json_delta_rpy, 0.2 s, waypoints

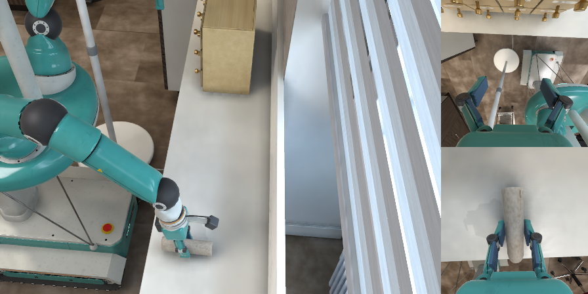R 564 -391 26, 18 0 -98, -3 -100 -1, 34. L 400 365 250, 0 0 -100, 0 -100 0, 96. Camera 675 -966 1115, -3 64 -77, 100 8 2

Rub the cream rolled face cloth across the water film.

{"right": {"position": {"x": -0.5, "y": 2.7, "z": -2.8}, "rotation": {"roll": -0.3, "pitch": 0.2, "yaw": 0.0}, "grip": 0.33}, "left": {"position": {"x": 0.8, "y": -0.4, "z": -0.1}}}
